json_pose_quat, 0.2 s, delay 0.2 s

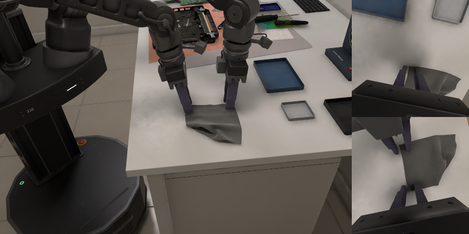R 497 233 765, 16 11 -98, 68 -73 3, 25. L 585 312 764, -4 -8 -100, 68 -73 4, 24. Camera 965 -271 1303, -55 53 -65, 74 67 -8
{"right": {"position": [0.497, 0.233, 0.765], "rotation": [0.022, -0.925, -0.367, -0.094], "gripper": 0.025}, "left": {"position": [0.585, 0.312, 0.764], "rotation": [0.032, 0.929, 0.366, -0.034], "gripper": 0.024}}

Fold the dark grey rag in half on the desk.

{"right": {"position": [0.498, 0.232, 0.763], "rotation": [0.022, -0.925, -0.367, -0.092]}, "left": {"position": [0.585, 0.313, 0.763], "rotation": [0.032, 0.929, 0.366, -0.035]}}
